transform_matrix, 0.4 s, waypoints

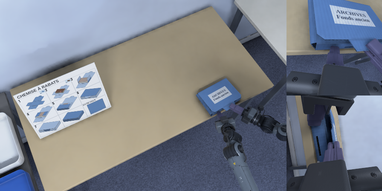R 327 -327 59, 88 -46 -13, 10 -10 99, 2. L 387 -286 23, 19 -80 -57, -93 -33 17, 0. Base. Camera 731 349 1520, 5 -42 -90, -99 -12 0
right matrix: 0.473 0.096 0.876 0.327 0.880 -0.103 -0.464 -0.327 0.046 0.990 -0.133 0.059; gripper: 0.002
left matrix: 0.323 -0.928 0.187 0.387 -0.496 -0.334 -0.802 -0.286 0.806 0.166 -0.568 0.023; gripper: 0.000
base: 0.000 0.000 0.000

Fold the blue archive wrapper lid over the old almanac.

right matrix: 0.465 0.093 0.881 0.325 0.885 -0.088 -0.458 -0.326 0.035 0.992 -0.123 0.043; gripper: 0.004
left matrix: 0.323 -0.928 0.187 0.387 -0.494 -0.334 -0.803 -0.288 0.808 0.167 -0.566 0.024
